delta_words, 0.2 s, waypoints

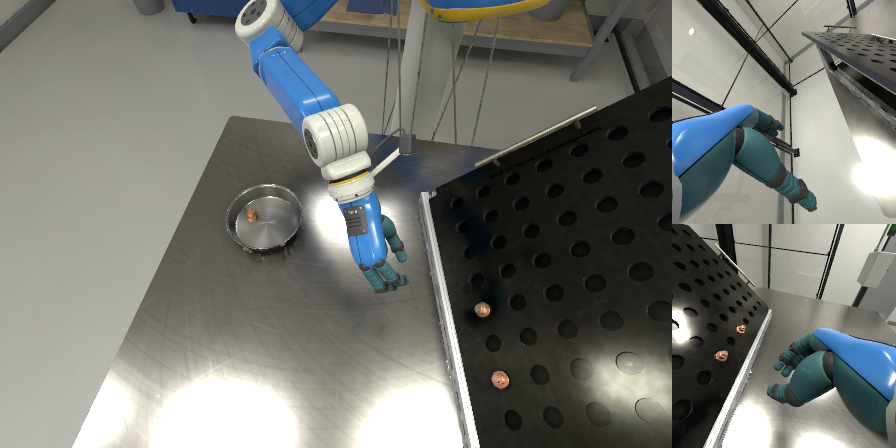R 91 515 229, 54 83 -10, -20 2 -98, 22, tips 15 28 125, 24 65 126, 7 66 125. L 667 269 443, 0 100 0, -26 0 96, 96, tips 15 12 123, 21 -106 124, 4 -106 125. Base. Camera 640, -1 86 51, 100 1 0

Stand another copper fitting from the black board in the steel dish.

R right 49 up 3 near 29 tipright 5 open 1t500500500i500499500m500500500 L right 0 tipaway 0 B500500500
